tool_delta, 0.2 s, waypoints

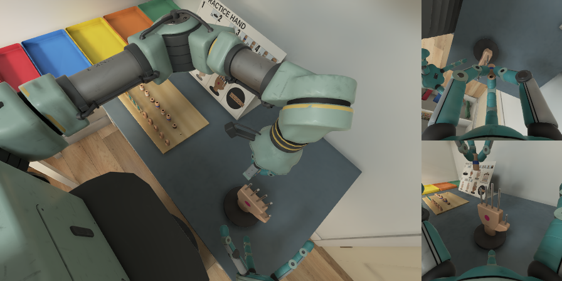R 180 527 32, 16 0 99, 85 50 -14, 142, tips 0 -109 127, 96 55 129, -96 55 129. L 157 428 161, -1 100 0, -19 -1 98, 10, tips 0 12 146, 11 -6 145, -13 -8 146. Base. Camera 690, 10 88 46, 99 -11 0

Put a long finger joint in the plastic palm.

R500500500500500500500t500500500i500500500m500500500 L482471503500499500490t500490495i488505493m514509492 B500500500
